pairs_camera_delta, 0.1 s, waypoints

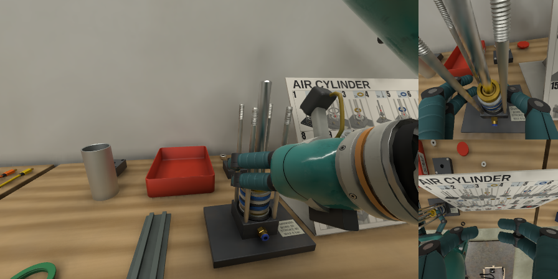R 324 -149 261, 0 95 30, 99 -5 15, 29, tips 0 -24 129, 12 22 130, -12 22 130. L 77 58 252, -24 24 94, 96 17 20, 39, tips 0 27 146, 12 -34 147, -12 -25 149. Base. Head -9 17. Camera 240, 0 -96 -30

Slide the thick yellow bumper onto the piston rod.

R: position x=+0 y=+0 z=+0 rotation rx=+0.0 ry=-0.3 rz=+0.2 thumb thumb_x=+0 thumb_y=-1 thumb_z=+0 index index_x=+0 index_y=+0 index_z=+0 middle middle_x=+0 middle_y=+0 middle_z=+0 | L: position x=+4 y=-2 z=-18 rotation rx=+0.3 ry=-0.2 rz=+0.5 grip=+36 thumb thumb_x=+0 thumb_y=+18 thumb_z=-1 index index_x=+0 index_y=-18 index_z=+0 middle middle_x=+0 middle_y=-21 middle_z=-2 | base forward=+0 left=+1 turn_left=+0.0 | head pan=-1.0 tilt=+0.1
